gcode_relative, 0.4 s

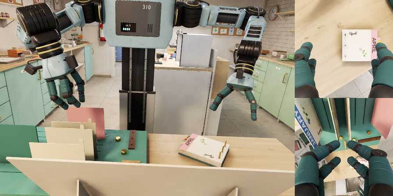R 531 -158 235, -8 29 -96, -99 11 11, 12, tips 19 -14 130, 19 14 131, -19 15 131, -19 -14 131. L 426 348 180, 36 -23 -91, -54 -84 0, 112, tips 18 66 131, 19 -66 131, -19 -66 131, -19 66 131. Base. Camera 1062 40 441, -94 2 -33, 0 100 4

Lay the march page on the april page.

T1 G91 G1 X8.7 Y-19.7 Z-26.6 A-3.9 B-2.4 C4.6 S12.7
